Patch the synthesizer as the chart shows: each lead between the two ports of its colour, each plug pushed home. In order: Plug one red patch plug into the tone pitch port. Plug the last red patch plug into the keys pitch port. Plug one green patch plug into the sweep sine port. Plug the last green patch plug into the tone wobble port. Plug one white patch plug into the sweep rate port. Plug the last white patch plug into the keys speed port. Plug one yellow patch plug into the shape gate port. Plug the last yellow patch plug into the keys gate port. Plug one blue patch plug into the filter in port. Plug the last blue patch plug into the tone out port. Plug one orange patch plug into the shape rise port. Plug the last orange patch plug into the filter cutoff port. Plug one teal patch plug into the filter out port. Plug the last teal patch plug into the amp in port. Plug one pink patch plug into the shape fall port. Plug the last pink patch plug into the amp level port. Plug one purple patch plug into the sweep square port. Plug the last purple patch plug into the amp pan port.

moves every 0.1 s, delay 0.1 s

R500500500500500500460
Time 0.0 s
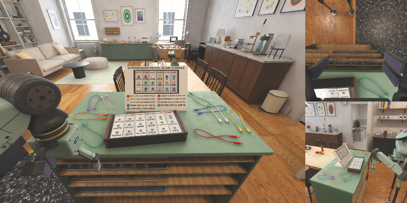C531 R443587301500600500400500498120e411564226 E499531

R502499502500498500460
R506497505500494500460e503486499
R514497510501488500460e509469499
R521500516501481500460e510464504
R529506522501474500460
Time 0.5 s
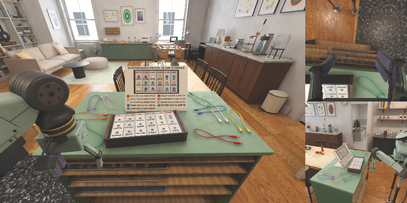C531 R447586304500600501401500485093e413558226 E499531

R535514527501468501460e505474529
R539520530502465501460e502482538
R541524531502464500460e500492546
R541524529502464500463e498503554
R541523527502464501500e498512559
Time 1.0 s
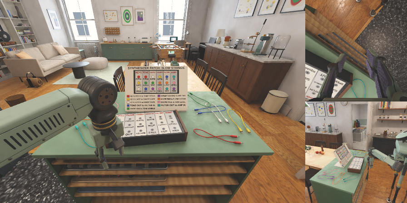C531 R466595319498600501427499431047e416545243 E499531

R543521525502463500500e504510559
R543518523501463500500e509506556
R542513519501463500500e513506553
R543510516501463499500e515506549
R543506512501464499500e517506545
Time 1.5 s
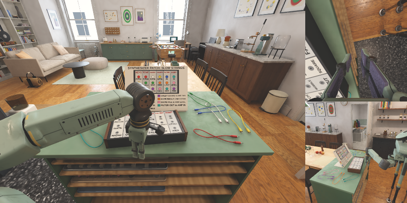C531 R489605331496600500487499401024e419548273 E499531

R544502509501463499500e520500540
R543499506501464498500e520501535
R543497504501464498500e521505535
R544495504501463498500e524501533
R545495504502463498500e527499532
